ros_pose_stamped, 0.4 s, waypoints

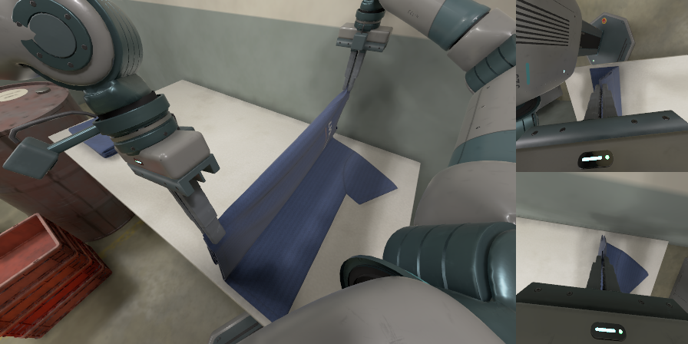R 564 -619 1062, 3 -9 -100, -89 -46 2, 5. L 279 -42 1059, -31 -16 -94, 83 43 -34, 4. Base. Head -28 47. Camera 125 -40 1344, 60 -32 -73, -47 -88 0
right_pose: {position: {x: 0.5644, y: -0.6193, z: 1.0621}, orientation: {x: 0.854, y: -0.519, z: 0.035, w: 0.032}}
right_gripper: {position: 0.0049}
left_pose: {position: {x: 0.2794, y: -0.0425, z: 1.0592}, orientation: {x: -0.511, y: -0.842, z: 0.148, w: 0.092}}
left_gripper: {position: 0.0042}
base: {forward: 0.0000, left: 0.0000, turn_left: 0.000}
head: {pan: -0.488, tilt: 0.819}

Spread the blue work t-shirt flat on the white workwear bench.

right_pose: {position: {x: 0.5974, y: -0.6018, z: 1.0278}, orientation: {x: 0.853, y: -0.520, z: 0.034, w: 0.021}}
right_gripper: {position: 0.0024}
left_pose: {position: {x: 0.3123, y: -0.0252, z: 1.0245}, orientation: {x: -0.511, y: -0.843, z: 0.142, w: 0.089}}
left_gripper: {position: 0.0010}
base: {forward: 0.0000, left: -0.0002, turn_left: 0.001}
head: {pan: -0.477, tilt: 0.820}
